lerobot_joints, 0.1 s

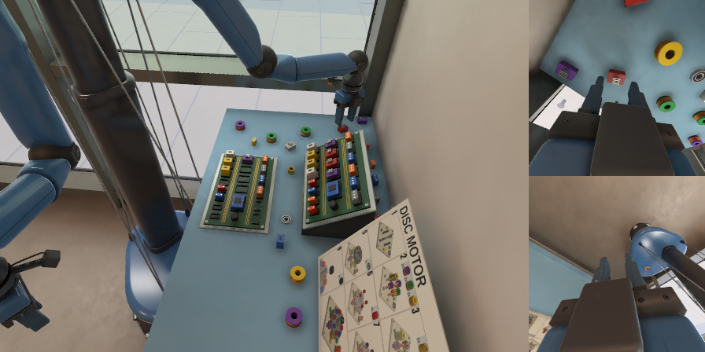R joints 40 -5 115 0 -110 51, 323 -418 122, 0 0 -100, -100 1 0, 30. L joints 58 24 66 1 -89 -76, 344 637 53, 1 -1 -100, -30 -95 0, 46. Torso joints 770. Base. Camera 817 -278 761, -49 50 -72, 72 70 0
{"right_j1.pos": 39.8, "right_j2.pos": -4.9, "right_j3.pos": 115.3, "right_j4.pos": -0.1, "right_j5.pos": -110.4, "right_j6.pos": 50.6, "right_grip.pos": 32, "left_j1.pos": 58.2, "left_j2.pos": 23.7, "left_j3.pos": 65.6, "left_j4.pos": 0.5, "left_j5.pos": -89.4, "left_j6.pos": -75.6, "left_grip.pos": 49, "t1.pos": 769.6, "forward.pos": 0.0, "left.pos": 0.0, "turn_left.pos": 0.0}

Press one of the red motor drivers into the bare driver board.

{"right_j1.pos": 39.7, "right_j2.pos": -4.6, "right_j3.pos": 116.5, "right_j4.pos": -0.1, "right_j5.pos": -111.9, "right_j6.pos": 50.6, "right_grip.pos": 32, "left_j1.pos": 58.2, "left_j2.pos": 23.6, "left_j3.pos": 67.6, "left_j4.pos": 0.5, "left_j5.pos": -91.2, "left_j6.pos": -75.6, "left_grip.pos": 49, "t1.pos": 753.1, "forward.pos": 0.0, "left.pos": 0.0, "turn_left.pos": 0.0}
